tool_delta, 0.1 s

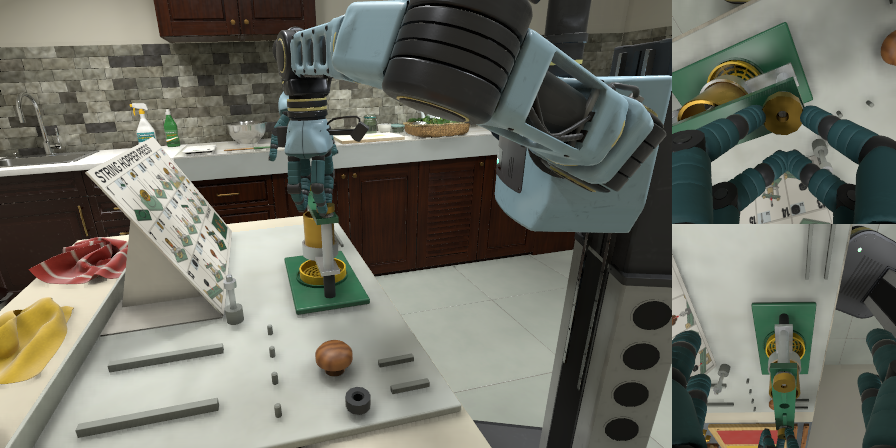R -79 136 853, 5 97 -25, 98 0 21, 112, tips 18 -66 131, 19 66 131, -19 66 131, -19 -66 131. L -44 180 606, 0 100 0, -17 0 -98, 22, tips 19 18 131, 19 -20 131, -19 -2 128, -19 7 129. Base. Camera 377, -1 34 94, 100 4 0

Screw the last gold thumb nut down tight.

R500500500500500500500t500500500i500500500m500500500r500500500 L501496500500500525485t500491497i500516495m500507496r500492496 B500500500
